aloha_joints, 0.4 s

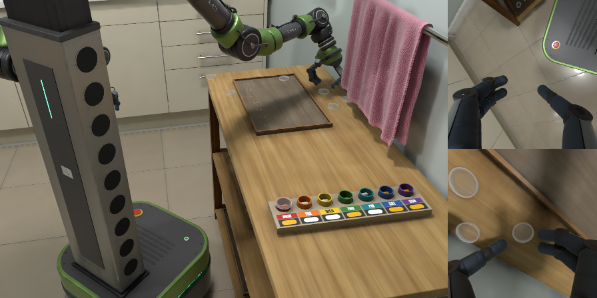R joints 14 34 60 -37 -85 -103, 645 -432 786, 0 3 -100, 1 100 3, 44, tips 0 -31 129, 12 30 130, -12 30 131. L joints 8 -43 123 0 -99 0, 189 236 687, 34 5 -94, -93 -14 -34, 49, tips 0 34 146, 12 -33 147, -12 -33 147. Torso joints 577. Base. Camera -733 -982 1482, 67 49 -55, 58 -81 -3
[0.144, -0.759, 2.146, 0.000, -1.735, 0.003, 0.39, 0.000, 0.034, 0.146, 0.012, -0.033, 0.147, -0.012, -0.033, 0.147, 0.253, 0.590, 1.043, -0.651, -1.475, -1.798, 0.35, 0.000, -0.031, 0.129, 0.012, 0.030, 0.130, -0.012, 0.030, 0.131, 0.577, 0.000, 0.000, 0.000]

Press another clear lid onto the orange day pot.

[0.144, -0.758, 2.146, 0.000, -1.735, 0.003, 0.39, 0.000, 0.034, 0.146, 0.012, -0.033, 0.147, -0.012, -0.033, 0.147, 0.251, 0.593, 0.965, -0.660, -1.414, -1.749, 0.35, 0.000, -0.031, 0.129, 0.012, 0.030, 0.130, -0.012, 0.030, 0.130, 0.577, 0.000, 0.000, 0.000]
